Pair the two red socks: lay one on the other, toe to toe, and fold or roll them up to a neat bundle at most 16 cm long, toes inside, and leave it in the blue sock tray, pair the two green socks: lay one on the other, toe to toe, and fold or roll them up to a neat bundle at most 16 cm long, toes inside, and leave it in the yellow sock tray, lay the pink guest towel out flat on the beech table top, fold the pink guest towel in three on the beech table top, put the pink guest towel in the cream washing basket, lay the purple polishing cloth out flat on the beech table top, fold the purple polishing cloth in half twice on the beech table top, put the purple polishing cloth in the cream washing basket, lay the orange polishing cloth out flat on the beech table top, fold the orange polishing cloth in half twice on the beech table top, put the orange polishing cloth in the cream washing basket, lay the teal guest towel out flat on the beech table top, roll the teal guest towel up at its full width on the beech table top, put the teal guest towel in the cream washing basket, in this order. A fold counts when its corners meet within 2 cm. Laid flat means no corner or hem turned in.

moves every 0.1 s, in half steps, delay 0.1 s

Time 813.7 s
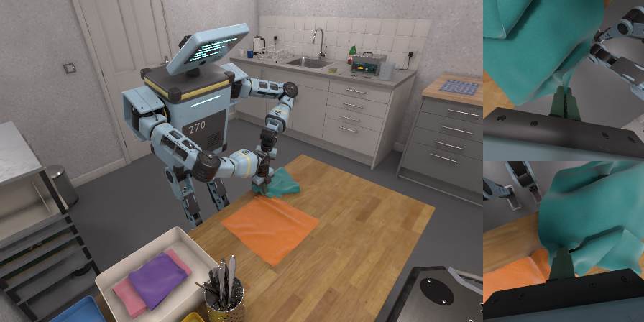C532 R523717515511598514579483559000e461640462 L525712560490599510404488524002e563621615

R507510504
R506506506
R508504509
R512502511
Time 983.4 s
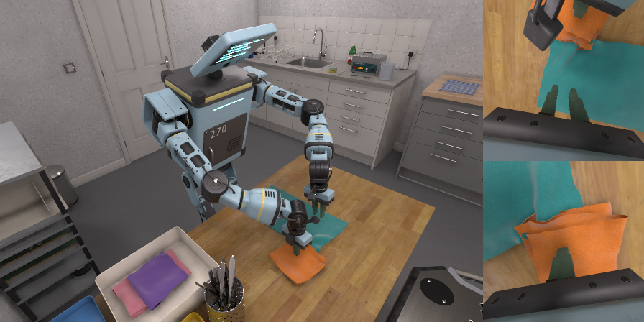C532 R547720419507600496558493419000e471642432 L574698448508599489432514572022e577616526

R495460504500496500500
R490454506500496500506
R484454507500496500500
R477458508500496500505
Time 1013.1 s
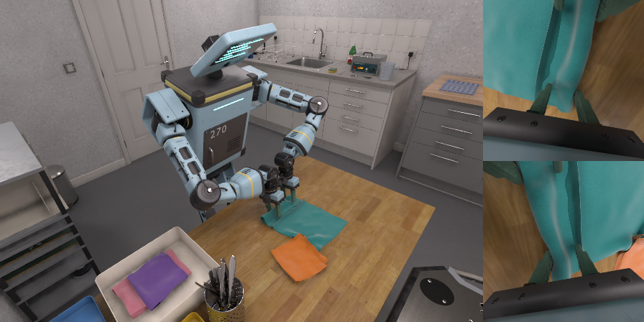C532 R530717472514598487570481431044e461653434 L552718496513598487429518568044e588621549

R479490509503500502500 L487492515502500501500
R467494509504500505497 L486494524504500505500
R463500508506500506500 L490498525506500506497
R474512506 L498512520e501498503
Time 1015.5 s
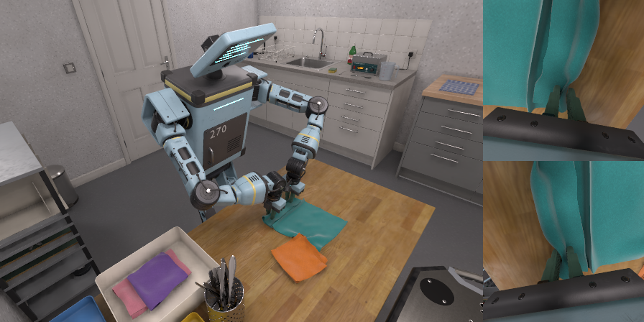C532 R525720471493599507571510430015e461653434 L552721498493599508429489569014e588620547

R500502500500500500497 L502502501500500500497
hold
R500502500500500500497 L502504501500500500497
hold
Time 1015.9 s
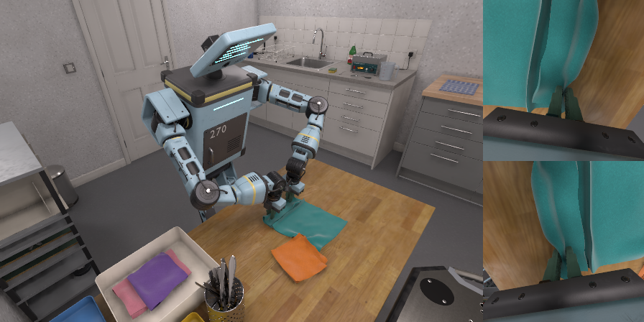C532 R525720471493599508571510430012e461653434 L552721498492599507429489569008e588620548

R500502500500500500497
hold
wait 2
R501500498495500497500 L501498503499500497500
R498496499492500493500 L500494504495500493500
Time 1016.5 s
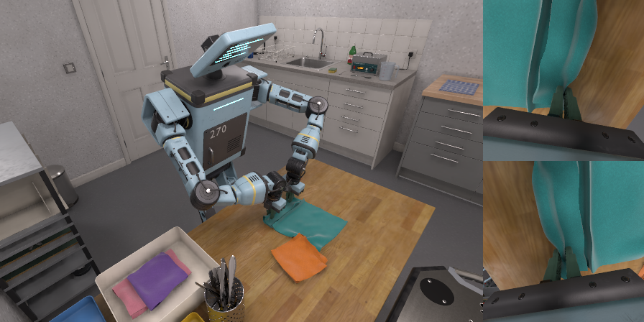C532 R526720471493599508571511431010e461653434 L552721498492599507429490569005e588620548

R493492505490500490500 L495492513492500491500e506488506
R485492514488500489500e488498489 L487490518488500489500
R479492520488500489500 L480492523488500489500
R475492523490500490500 L475492527490500490500
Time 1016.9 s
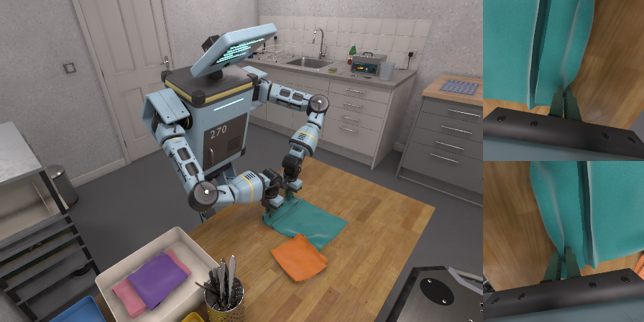C532 R524718472499600501572501430010e459653432 L551719501499600502428498570004e589618549

R472494525492500493497 L474496529493500492500
R472494525496500495505 L475496527496500495500
R475494523 L477496524
R479496520 L482494520
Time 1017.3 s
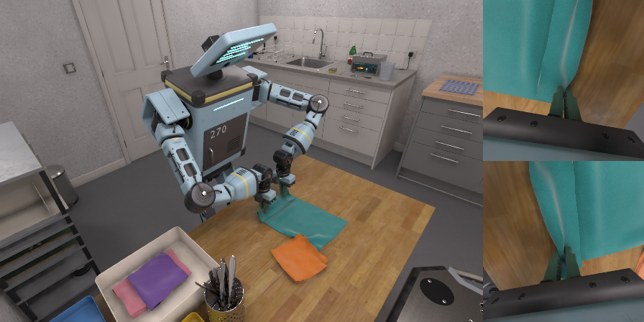C532 R518717477506600495571493430010e456654432 L546718506505600496429506570004e589620552

R486496513501500503500 L488494514
R492496507502500504500 L493496508502500501500
R498496503
L500498500502500501500
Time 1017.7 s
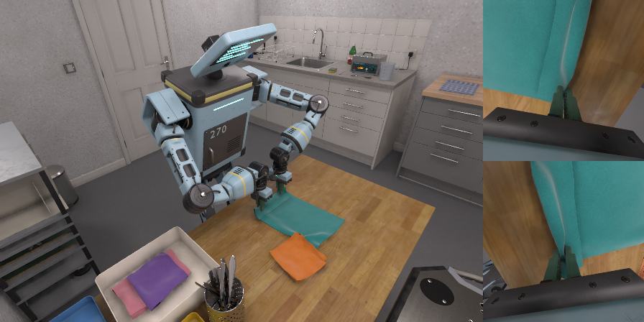C532 R515716480505600496571494430010e455655432 L543717509505600496429506570004e590620553

R500500500
L500500500
hold
hold
R500494500507500508500 L504494498507500508500
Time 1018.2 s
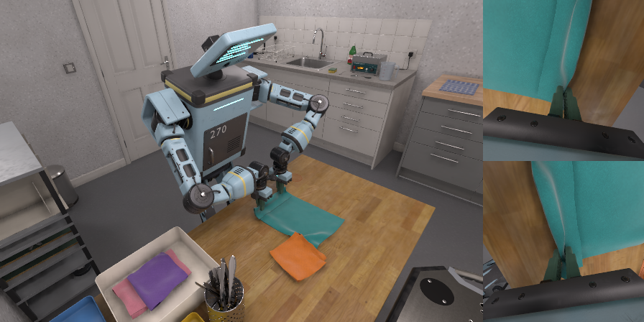C532 R515715480504600496571494430010e455655432 L543717509504600497429505570004e590620553

R503488499516500516500 L508488493516500516500
R508486493522500522500 L513484489522500522500
R512488486523500525500 L513486485524500523500e498480483
R516490484523500525500 L515490481524498523500
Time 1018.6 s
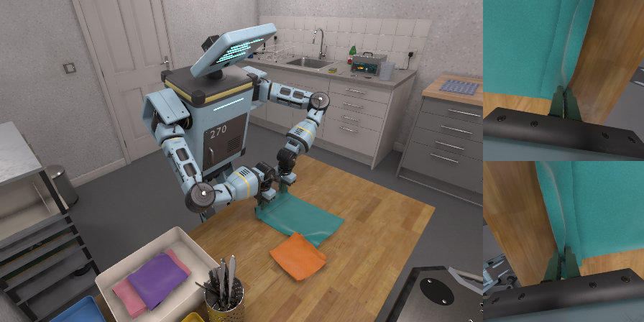C532 R516713479492599508571512430010e457654432 L544714508492599509429488569004e590617552

R517494482522500522505 L515494481524498523500
R517500482524500523500 L516502484523500525500
R516504484522500522500 L516508484521500524500
R514510487521500519500 L512512486520500521500
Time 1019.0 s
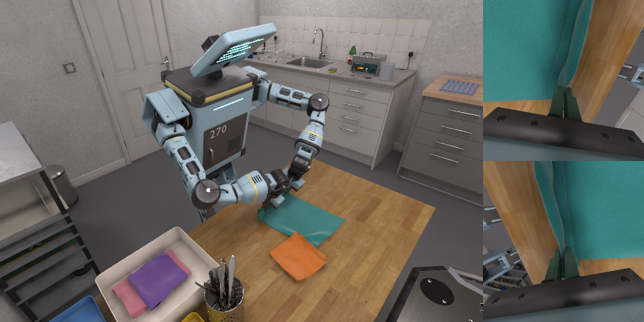C532 R520712475475593525567536435007e462652433 L548714504475594525433465565004e589617548

R511514488516500516500 L510514490518500517500
R506514490510500510500 L507514492511500513500
R503512495506500506505 L504514498
R501510498 L501508498502500501500e496502491
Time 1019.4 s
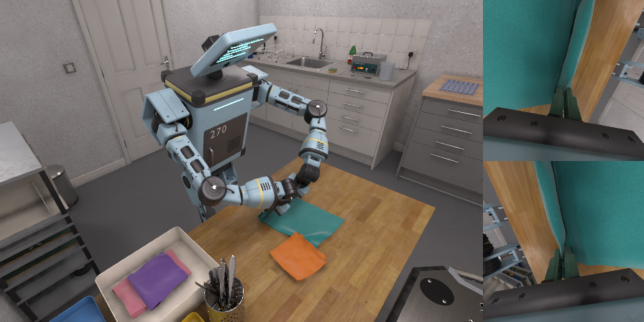C532 R522715473465587534562549439007e467652437 L550716502464587535438450560004e585623544

R500504500
hold
hold
hold
hold
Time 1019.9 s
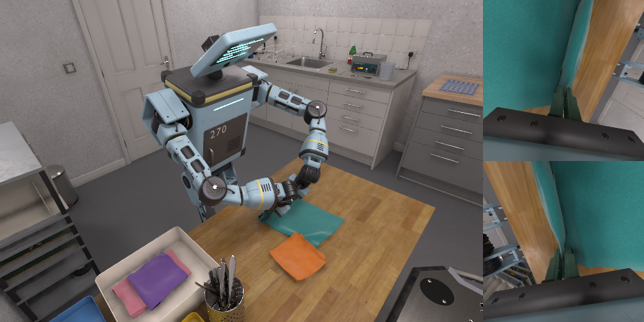C532 R522716473465587535562550439007e468652438 L550717502464587535438450560004e585624543

hold
R502506501491500492515 L503506499493500492514
R503512499484500484508 L503512499484500484510
R502510497480500479500 L504508498480500479500
R504504493476500477508 L506502494476500477505
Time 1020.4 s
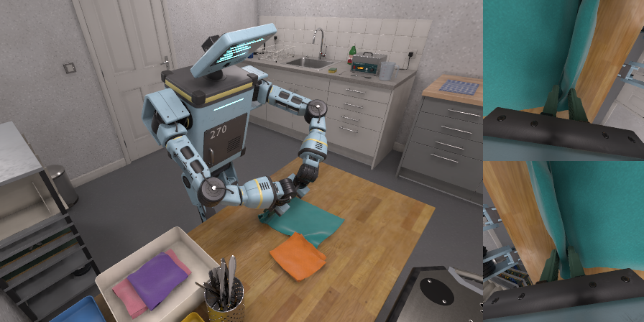C532 R522717473468590531564544437019e466652437 L550718502468589532436455562018e586622544

R506500494476500474500 L508500493476500474500
R508498493476500474513e481492480 L507500495474500473508
R507498495476500474500 L506498494474502473500
R508498493474500473504 L507496492474502473505e505500519
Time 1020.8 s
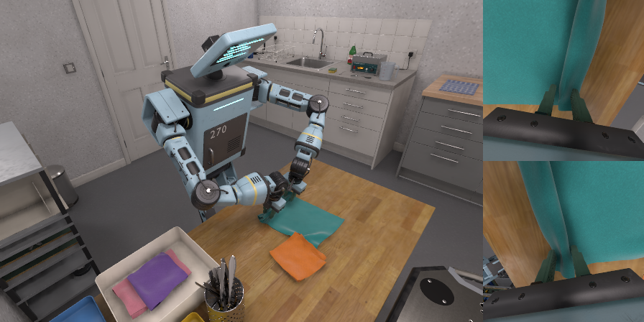C532 R523717472487598513570518431031e461652433 L552718500487598513429482568029e588617547

R506498494474500473500 L507496492474500473500
R506494494474500473500 L507496492476500474500
R504494498478500478500 L505498496478500478500
R504496498484500484500 L502496497482500483500
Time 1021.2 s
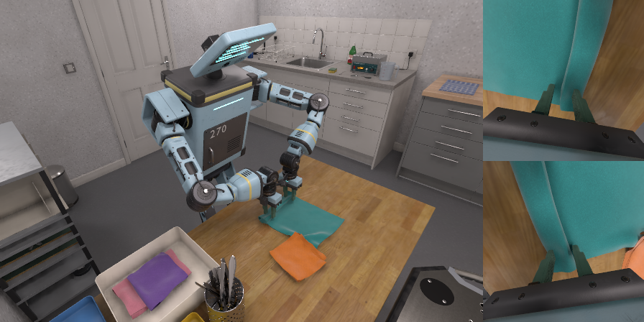C532 R525717471505600496571493430035e458652431 L553717499504600496428506570034e589618550

R501498498492500491500 L503498499490500490500
R500500500498500496504 L501500498496500495504
hold
hold
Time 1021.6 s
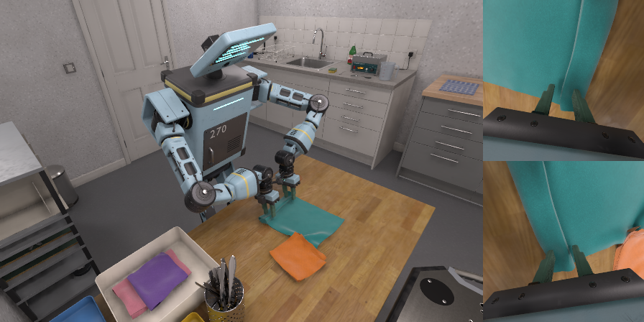C532 R525716470515598486570479431035e457652431 L554717498515598486430521568034e589619552

L501500503500500500497
hold
hold
hold
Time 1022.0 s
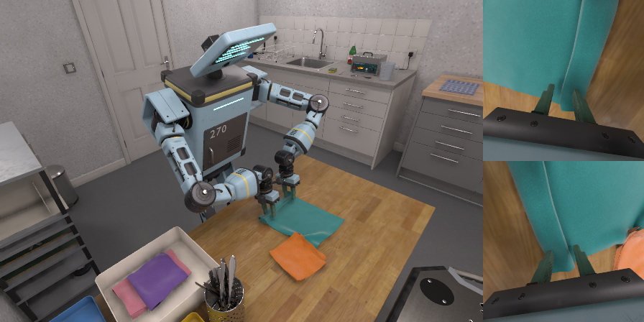C532 R525716470515598486570479431039e457652431 L554717499515598486430521568035e589619552

R505490496 L498492499
R507482495500500500504 L495484501502500501507
R497480505 L487480511
R483484518501500503500 L477482519502500504500
R473494526 L473492526
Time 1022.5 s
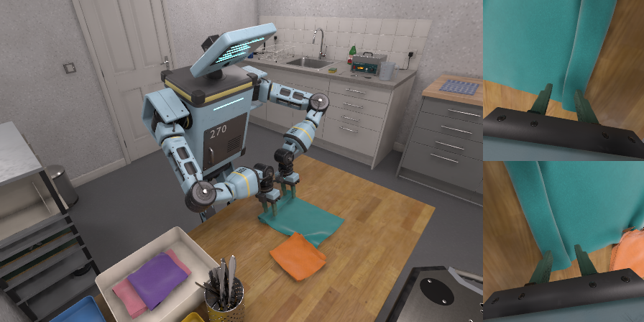C532 R525713470515598486570479431043e457651430 L552714499515598487430520568042e590618552

R472504528 L472504528
R479514520 L478514522
R490516510500500500505 L489518512500500500505e497512494
R495512504
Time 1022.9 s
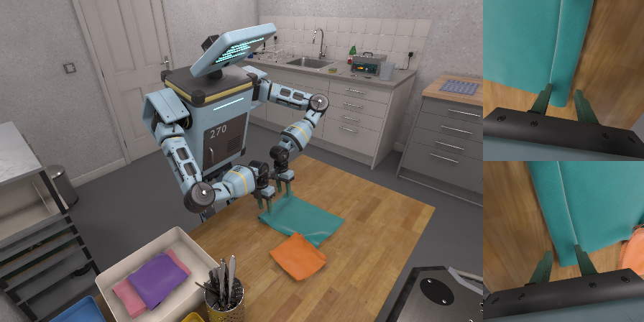C532 R520713476514598486570480431043e456653431 L547714505514598487429519568042e590620554

R499506502 L500504500
L501498498500500500497
hold
hold
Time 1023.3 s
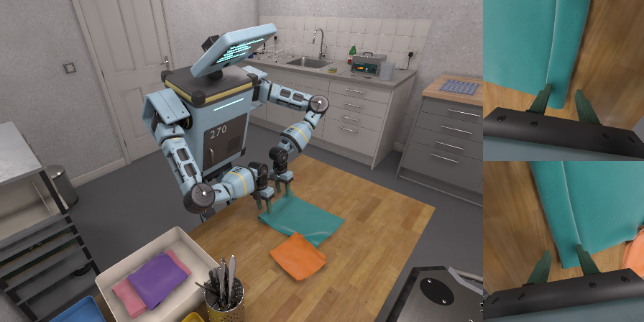C532 R520715476514598486570480431048e456654431 L546716505514598487429519568044e590620553

hold
R500514500500500500503 L500516500
R500528500500500500496 L501528498
R500530500502500501496 L501530498
R503522499500500500496 L500522500498500499496
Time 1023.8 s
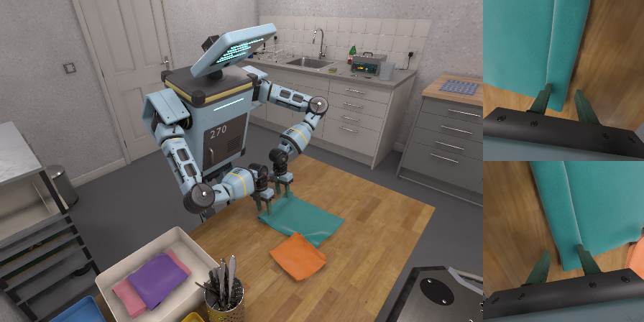C532 R520718476514598486570480431048e455655432 L546719505513598487429518568044e589622552

R502514497498500499496 L502516501
R503508495498500499496 L504512500501500498496e498514508
R506506494499500497496 L505512499501500498500
R507504492498500496496 L505512499498500499496
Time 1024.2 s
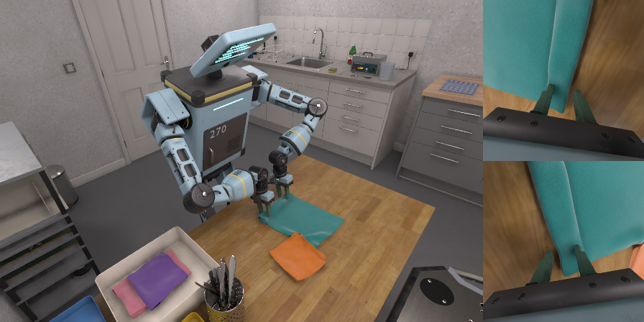C532 R520721476515598486570479431040e455656433 L547720504515598485430521568037e588624553

R505504491500500500496 L505508499503500502500
R505502491505500507496 L505506499508500507496
R507502492511500513496 L507504500515500513500
R507502492517500519496e515486495 L507504500520500518496
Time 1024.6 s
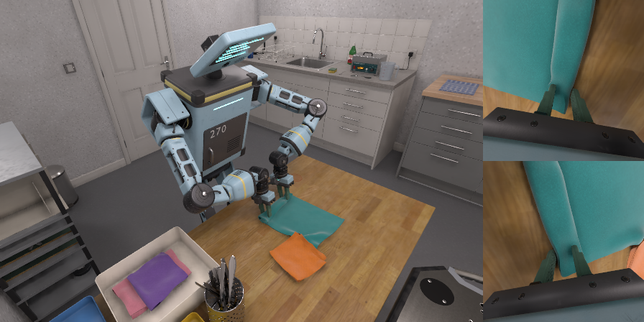C532 R521720475515598486570480431032e455655433 L548721503515598486430520568030e588625553

R505500491520500521496 L508504498522498522500
R504500493519500520496 L506502497520498521496
R503502495512500511496 L505504499514500512500
R502504497506500506496 L503506499506500506496
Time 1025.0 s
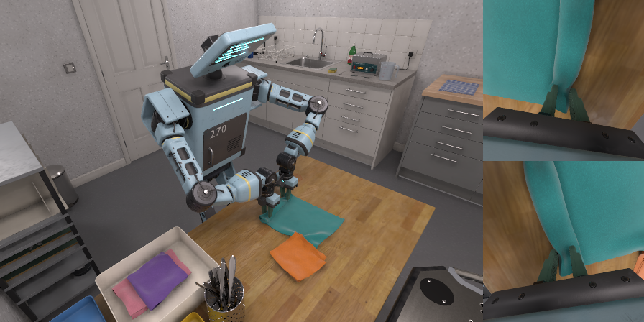C532 R522720474502600499572498430024e458653432 L549720503501600499428501570022e589621551

hold
R500504500499500502496 L502504501502500501496
L502504501
R498506499500500500496 L502506501501500498496
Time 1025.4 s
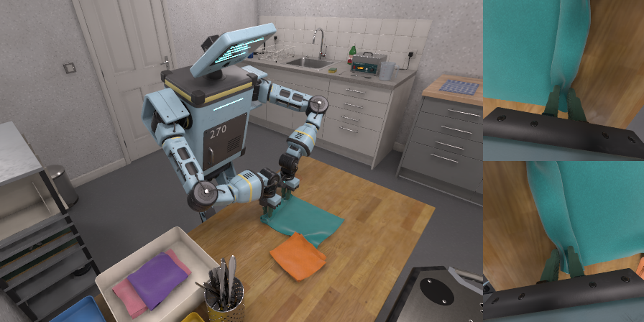C532 R523719474499600501572501430018e459653432 L549720503499600501428498570015e589621551

hold
R499506497500500500496 L501506503500500500497
hold
R499506497499500502497 L502506501502498501497
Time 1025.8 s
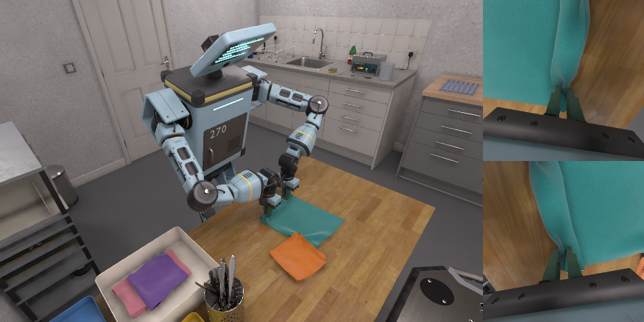C532 R523719474500600501572501430013e459653432 L549720503499600501429499570012e589621551

hold
R499506497500502500497
hold
R500508496500500500497 L501506503500500500497
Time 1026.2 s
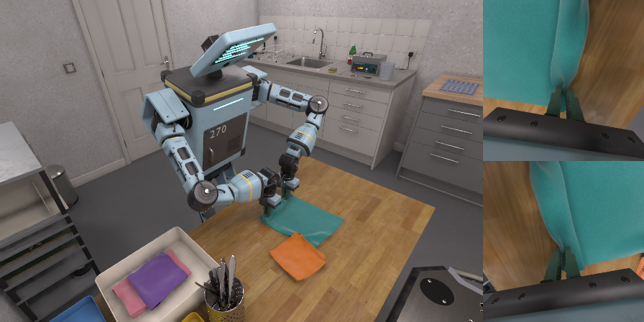C532 R522719474499600501572501430009e459653432 L549720502499600501428498569011e589621551

hold
hold
L503506502
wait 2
R505494491504500505500 L506494497505500503500
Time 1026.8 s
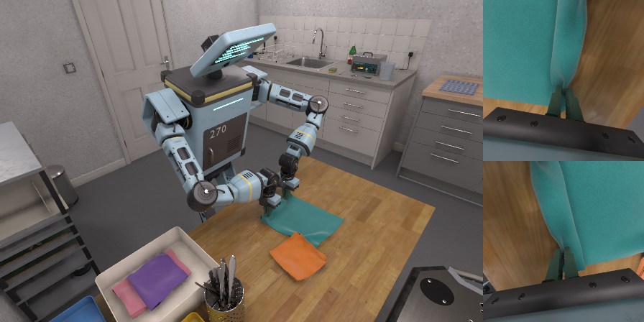C532 R522719474500600501572501430006e459653432 L549720502499600501428498570009e589621551

R510482487508500509500 L511484493511500509500
R514476483513500514506 L517478487515500513497
R515476481517502519500 L518478485520500518500
R516478479519500523500 L520478481521500519500
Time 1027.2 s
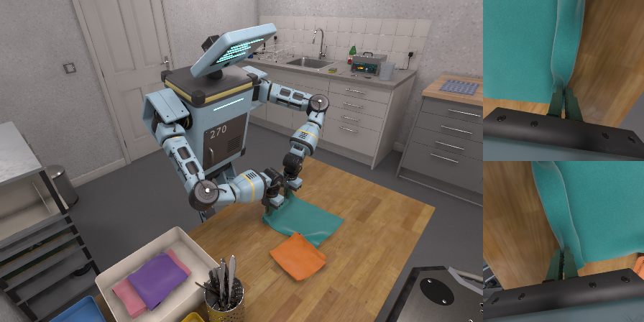C532 R524716472494600507572509431005e461651432 L551717501493599507429490569006e589618550

R519482479523500525500 L522480478522500522500
R522488478523500525500 L525490477523500525500e484510468
R522498478522500522500 L523500476523500525500
R518506480520500521500 L519508479520500521500
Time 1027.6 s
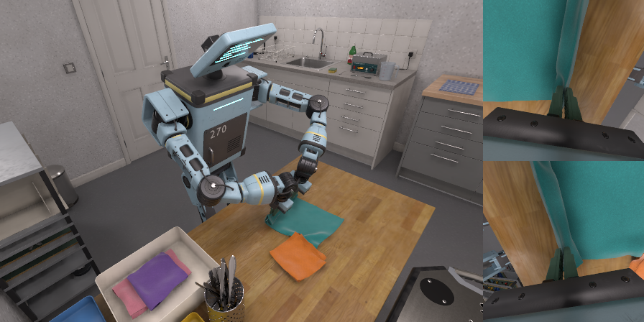C532 R529712467477595523568532434005e468648435 L555713497477595523432467566006e587619545

R516514484518500517500 L516514484518500517500
R513514489510500510500 L511514488512500511500
R508514493504500505500 L507514492
R502510497501500503500 L504510498502500501500
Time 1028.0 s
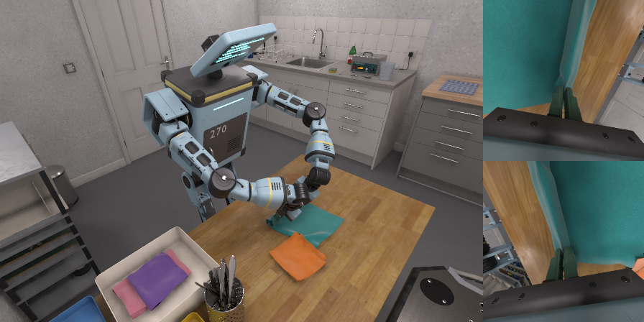C532 R532714464466587534563549439005e477646442 L559715493465587535438451561006e582625538

hold
hold
hold
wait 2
L500502500
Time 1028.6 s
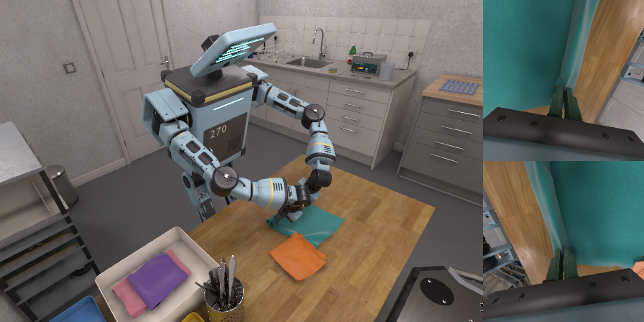C532 R533715463465587535562550439005e479645444 L559716492464587535438450560006e581626537

hold
L500502500
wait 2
R499494497 L501492503
R496484495 L501484505
R495476497 L501476505
R493474500 L500474504
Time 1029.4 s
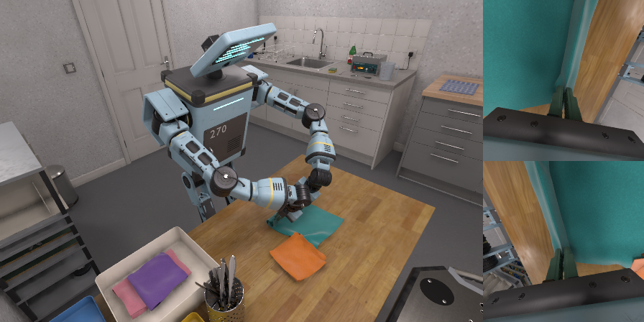C532 R533714463465587535562550439005e478645442 L559715493464587535438450560006e582625538

R494474503 L500474504
R496478502 L498476503
R499482502 L500480504
R499486502 L501486503
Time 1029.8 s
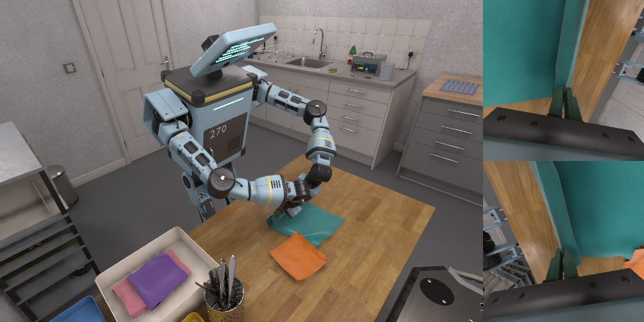C532 R532708463465587535562549439005e476644440 L559709493464587535438450560006e584622540

hold
R498498499
hold
hold
hold
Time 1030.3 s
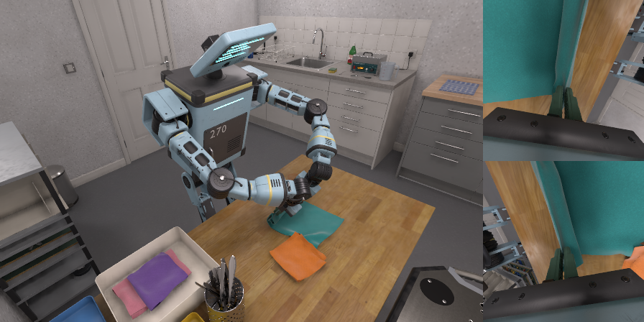C532 R532706464465587535562550439005e476644439 L559708493464587535438450560006e584621540

R493508505488500489500 L498508503491500488500e511484509
R487516511478500478500e458510464 L497518505479500476500
R478520518474500473500 L496522507474500473500
R479518520474500473500 L496520507474500473500
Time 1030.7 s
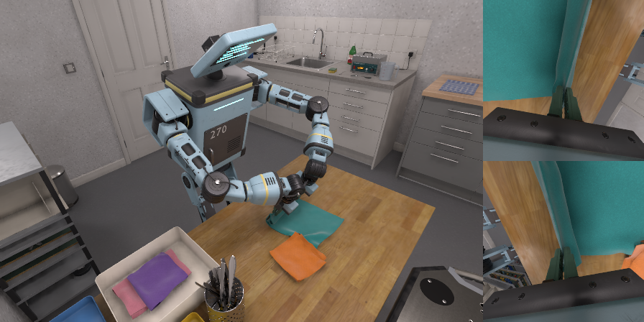C532 R530708465474593525567536435005e471645435 L558710494474593526433463564006e586618542

R475524523474500473500 L493526512474500473500
R475522523476500474500 L490524513474500473500
R473522526476500477500 L488522516473500471500
R473522526478500478500 L486520517473500471500
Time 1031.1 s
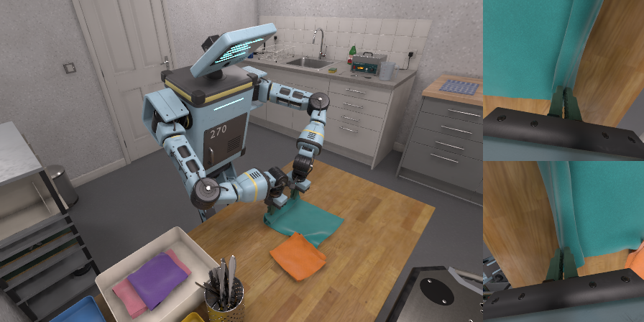C532 R525713470493599508571510430005e462648430 L557715496493599508428489569005e589616548

R476520521482500483500 L485516519476502477500
R481518517486500488500 L486512517480500479500e504528525
R491510508492500493500 L493506512487500486500
hold
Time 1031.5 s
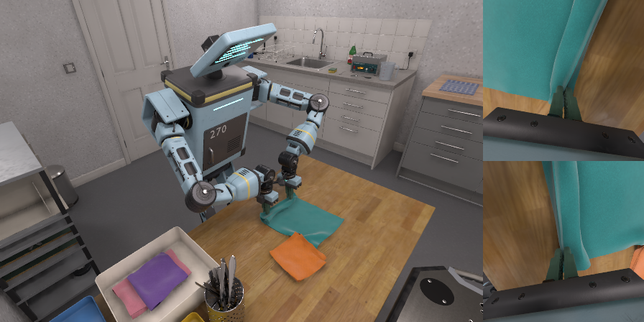C532 R521716474504600497571495430005e458652430 L553718499508599493429510569005e590618551

R498500499498500499500 L503500499
hold
hold
hold
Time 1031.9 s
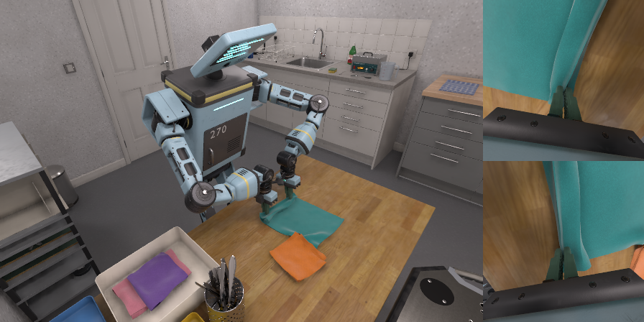C532 R521717475506600495571492430005e457652430 L553718500510599491429514569005e590620552

L501500503500500500514
L501500503500500500519
L501498503498500499500
R500500500500500500506 L497494501498500496515
L496486502498500496500
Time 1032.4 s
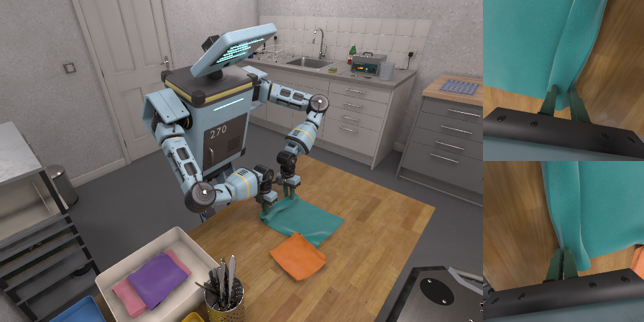C532 R520717474506600495571493430005e457652430 L553718500510599490429514569024e590620553

L494478503496500495510
L491474508
L489478512497500498500
L492486509
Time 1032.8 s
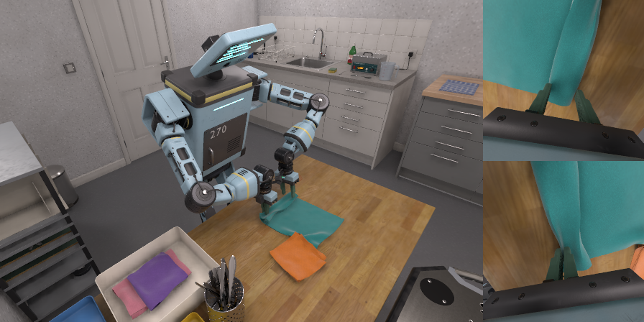C532 R520717474506600495571493430005e457652430 L552714501513598488430517569046e590618554

hold
hold
hold
L497514498499500497507
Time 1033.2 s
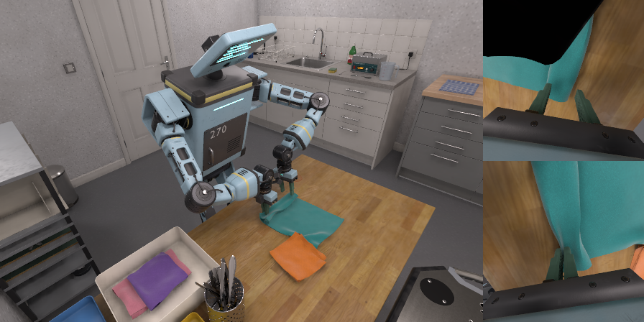C532 R520717474506600495571493430005e457652430 L551712502513598487430519569046e591618555

L495528497499500497511
L497536498
L498534499
L500528500
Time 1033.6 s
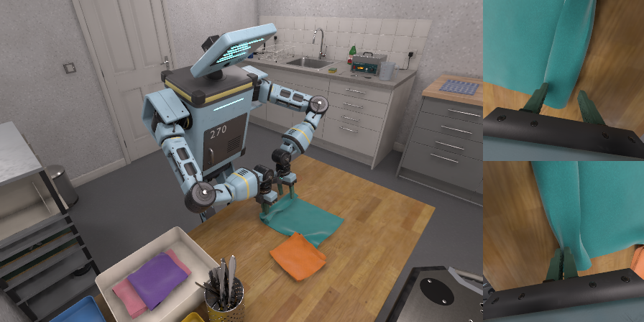C532 R520717474506600495571493430005e457652430 L550717502515598487430520569057e589621553

L500522500499500502495
L501514498498500499500
L502508501499500497495
L501504503498500496500
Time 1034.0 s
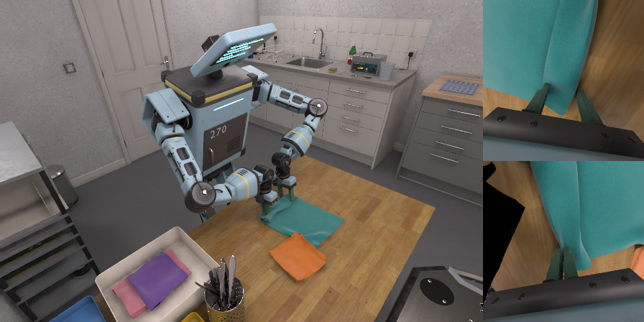C532 R520717474506600495571493430005e457652430 L550721501515598486430521568048e588625553

L498502503496498495495
L498504503496498495500
L498504503497500498495
L498504503500500500500
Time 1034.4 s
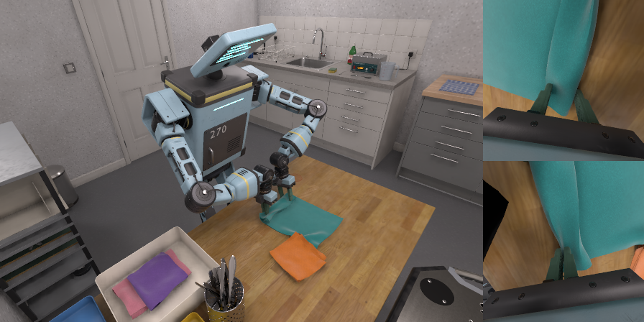C532 R520717474506600495571493430005e457652430 L550721501519597483431526567038e588626553

L498504503504500505495
L499502506509500508500
L499500506512500511495
L498502503
